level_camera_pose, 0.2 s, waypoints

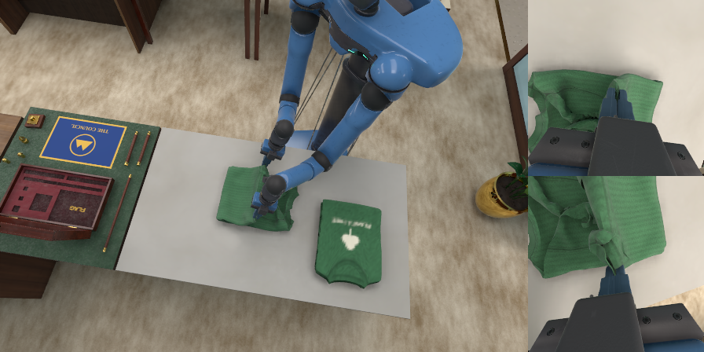R 58 1244 579, -29 93 -23, -95 -24 21, 3. L 22 1245 344, -29 93 -24, -95 -24 21, 5. Base. Camera 1396, 4 92 38, 100 -4 0
R514811395471593477405476521003 L506811336471593476405476521005 B500500500

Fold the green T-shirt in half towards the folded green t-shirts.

R511811396471593478406476524000 L501812337470593476406476523001 B493506507
